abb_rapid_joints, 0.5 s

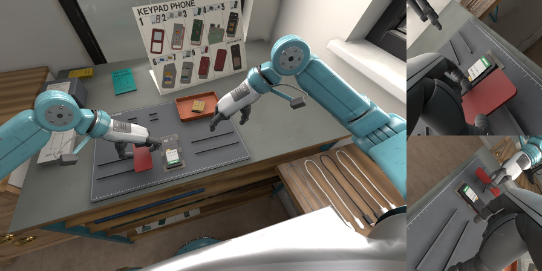R joints 47 47 -32 118 86 -84 -40, 420 -173 100, 11 0 -99, 0 100 0, 51, tips 15 1 124, 15 92 125, 6 43 74. L joints 62 39 -62 108 83 -70 -31, 427 82 45, -1 1 -100, -2 100 1, 27, tips 16 -18 107, 17 -75 108, 6 -45 64. Torso joints 295. Base. Camera 142 -20 480, 56 -16 -81, -28 -96 0
T_ROB_R: MoveAbsJ [46.6,47.0,-32.4,118.1,85.6,-84.2,-40.1], vmax, fine, tool0;
T_ROB_R: g_MoveTo 51.3;
T_ROB_R: Set_thumb [15.1,1.4,124.3];
T_ROB_R: Set_index [15.2,92.0,125.2];
T_ROB_R: Set_middle [6.2,43.3,74.3];
T_ROB_L: MoveAbsJ [61.7,38.5,-61.5,107.7,83.2,-69.9,-30.8], vmax, fine, tool0;
T_ROB_L: g_MoveTo 27.0;
T_ROB_L: Set_thumb [16.3,-18.2,107.3];
T_ROB_L: Set_index [16.5,-75.3,108.0];
T_ROB_L: Set_middle [6.2,-45.1,63.9];
Set_torso [295.5];
Set_base [0.0,0.0,0.0];

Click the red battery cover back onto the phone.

T_ROB_R: MoveAbsJ [46.6,46.9,-32.4,118.1,85.6,-84.1,-40.1], vmax, fine, tool0;
T_ROB_R: g_MoveTo 51.0;
T_ROB_R: Set_thumb [15.9,1.1,124.0];
T_ROB_R: Set_middle [6.3,43.4,73.8];
T_ROB_L: MoveAbsJ [62.8,25.3,-66.0,100.4,75.7,-68.6,-25.5], vmax, fine, tool0;
T_ROB_L: g_MoveTo 11.8;
T_ROB_L: Set_thumb [16.4,-29.0,104.2];
T_ROB_L: Set_index [18.1,-64.2,104.0];
T_ROB_L: Set_middle [6.2,-44.8,64.7];
